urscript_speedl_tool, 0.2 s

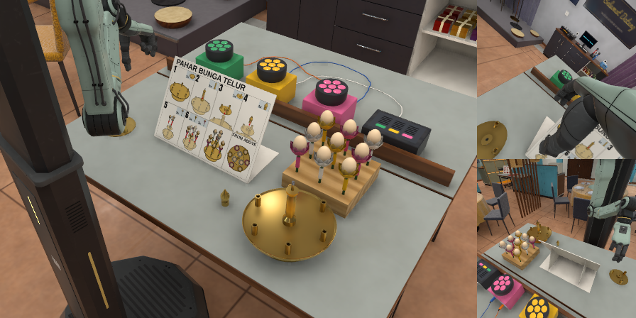R -334 772 1398, 1 100 0, 50 -1 86, 94, tips 19 0 149, 31 113 150, 8 113 150, -13 49 80. Base. Camera 1060, 0 66 75, 100 0 0

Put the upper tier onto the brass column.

speedl(in_tool([0.216, -0.040, 0.081, 0.00, -0.03, -0.44]), a=5)
rq_move(47)
set_thumb([0.000, 0.000, 0.000])
set_index([0.000, 0.000, 0.000])
set_middle([0.000, 0.000, 0.000])
set_ring([0.000, 0.000, 0.000])
set_base([0.000, 0.000, 0.00])
